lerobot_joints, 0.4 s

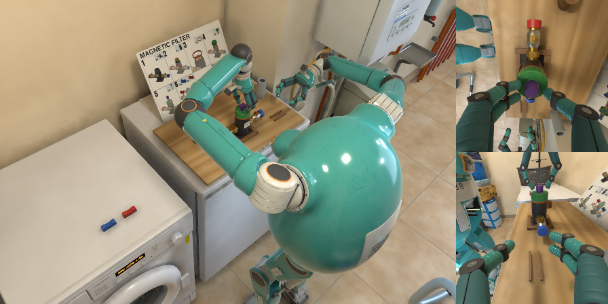R joints 24 70 -20 88 142 -77 0, 405 -282 118, 1 94 -34, 100 -1 0, 54, tips 0 -36 146, 12 35 147, -12 35 147. L joints 97 26 -66 84 -87 89 77, 440 -72 173, 0 -14 -99, 100 -1 0, 35, tips 0 27 145, 12 -25 147, -12 -25 146. Torso joints 485. Base. Camera -291 711 1116, 47 -46 -75, -66 -75 4
{"right_j1.pos": 23.9, "right_j2.pos": 70.4, "right_j3.pos": -20.4, "right_j4.pos": 87.9, "right_j5.pos": 142.1, "right_j6.pos": -76.7, "right_j7.pos": 0.0, "right_grip.pos": 43, "right_thumb_x.pos": 0.0, "right_thumb_y.pos": -36.3, "right_thumb_z.pos": 145.7, "right_index_x.pos": 11.5, "right_index_y.pos": 35.5, "right_index_z.pos": 146.7, "right_middle_x.pos": -11.5, "right_middle_y.pos": 35.0, "right_middle_z.pos": 146.7, "left_j1.pos": 96.8, "left_j2.pos": 26.0, "left_j3.pos": -65.9, "left_j4.pos": 84.0, "left_j5.pos": -87.1, "left_j6.pos": 89.5, "left_j7.pos": 77.0, "left_grip.pos": 28, "left_thumb_x.pos": 0.0, "left_thumb_y.pos": 26.8, "left_thumb_z.pos": 145.2, "left_index_x.pos": 11.5, "left_index_y.pos": -25.3, "left_index_z.pos": 146.6, "left_middle_x.pos": -11.5, "left_middle_y.pos": -25.2, "left_middle_z.pos": 146.5, "t1.pos": 485.4, "forward.pos": 0.0, "left.pos": 0.0, "turn_left.pos": 0.0}

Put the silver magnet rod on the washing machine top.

{"right_j1.pos": 23.9, "right_j2.pos": 70.4, "right_j3.pos": -20.4, "right_j4.pos": 87.9, "right_j5.pos": 142.1, "right_j6.pos": -76.7, "right_j7.pos": 0.0, "right_grip.pos": 44, "right_thumb_x.pos": 0.0, "right_thumb_y.pos": -36.6, "right_thumb_z.pos": 145.7, "right_index_x.pos": 11.5, "right_index_y.pos": 35.7, "right_index_z.pos": 146.7, "right_middle_x.pos": -11.5, "right_middle_y.pos": 35.8, "right_middle_z.pos": 146.6, "left_j1.pos": 96.6, "left_j2.pos": 26.0, "left_j3.pos": -66.0, "left_j4.pos": 84.1, "left_j5.pos": -87.3, "left_j6.pos": 89.3, "left_j7.pos": 77.1, "left_grip.pos": 21, "left_thumb_x.pos": 0.0, "left_thumb_y.pos": 22.8, "left_thumb_z.pos": 145.2, "left_index_x.pos": 11.5, "left_index_y.pos": -20.3, "left_index_z.pos": 146.5, "left_middle_x.pos": -11.5, "left_middle_y.pos": -20.2, "left_middle_z.pos": 146.5, "t1.pos": 485.4, "forward.pos": -0.2, "left.pos": -0.1, "turn_left.pos": 0.0}
